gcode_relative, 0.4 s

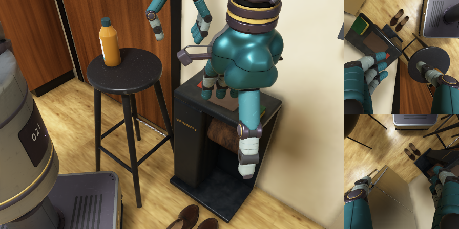R 680 -161 328, 0 0 -100, 0 100 0, 202, tips 0 -119 232, 37 116 235, 0 116 235, -37 116 235. L 611 329 296, -2 0 -100, -100 -2 2, 100, tips 0 65 232, 37 -63 234, 0 -63 235, -37 -63 234. Camera 510 -606 781, 6 73 -68, 100 -9 -1

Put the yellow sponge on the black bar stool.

T1 G91 G1 X0.1 Y-0.3 Z-0.1
T2 G91 G1 X63.7 Y-34.1 Z-29.0 A-0.2 B0.4 C-12.4 S100.3
